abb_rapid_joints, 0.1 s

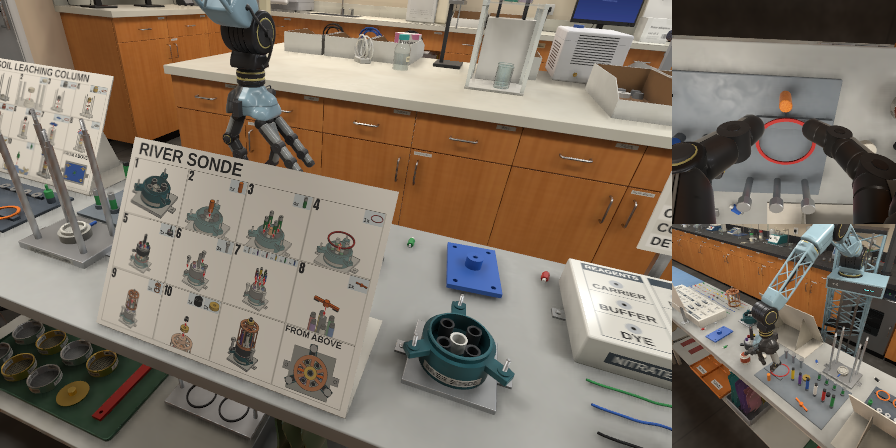R joints 3 57 -14 78 16 47 84, 846 -152 122, 0 0 -100, -26 -97 0, 36, tips 0 -31 176, 30 125 156, 0 28 178, -30 125 156. Torso joints 605. Base. Camera 3 -413 480, 86 6 -51, 11 -99 6
MoveAbsJ [2.6,57.1,-13.9,77.5,15.7,47.4,84.1], vmax, fine, tool0;
g_MoveTo 35.6;
Set_thumb [0.0,-31.0,175.8];
Set_index [30.3,125.3,156.4];
Set_middle [0.0,27.9,178.1];
Set_ring [-30.3,125.3,156.4];
Set_torso [604.8];
Set_base [0.0,0.0,0.0];

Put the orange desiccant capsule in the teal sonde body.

MoveAbsJ [2.9,59.6,-13.4,77.4,16.2,44.9,83.7], vmax, fine, tool0;
g_MoveTo 24.3;
Set_thumb [0.0,-25.0,173.8];
Set_index [30.3,122.8,158.4];
Set_middle [0.0,18.4,175.1];
Set_ring [-30.3,122.8,158.4];
